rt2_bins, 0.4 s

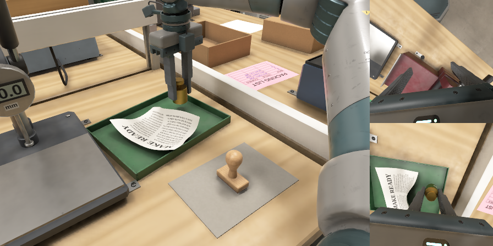R 349 -757 60, 0 0 -100, -60 -80 0, 40. L 678 -80 245, 0 0 -100, 0 100 0, 128. Camera 213 -121 409, 16 -81 -57, -99 -17 -3

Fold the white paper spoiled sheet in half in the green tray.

0 128 128 119 128 128 128 204 128 128 128 128 128 128 0
